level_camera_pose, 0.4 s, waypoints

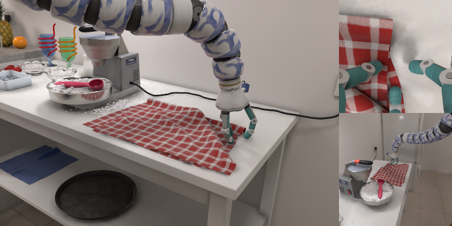R 206 387 835, 21 98 2, 38 -7 -92, 42, tips 0 -30 147, 26 15 147, -24 14 146. Camera 406, 1 36 93, 100 -3 0
R552597459521598502538493408042t500500500i500500500m500500500

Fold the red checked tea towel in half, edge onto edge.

R554597460521598498527493404107t500468498i520512500m462522497
